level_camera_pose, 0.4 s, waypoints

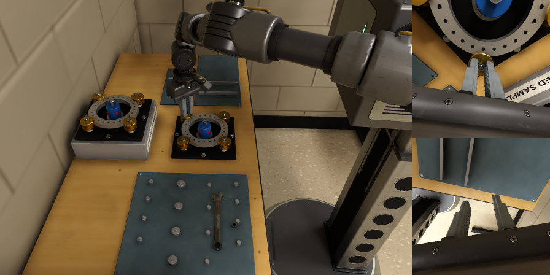R 97 567 1131, 0 100 -1, -41 0 91, 36. L -65 672 851, 0 100 0, -78 0 -62, 12. Base. Camera 727, 0 68 73, 100 0 0
R524642533500600499459500591036 L484668463500600500422500438012 B500500500

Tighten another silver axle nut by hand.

R524642533500600500459500591036 L484668463500600500403500523000
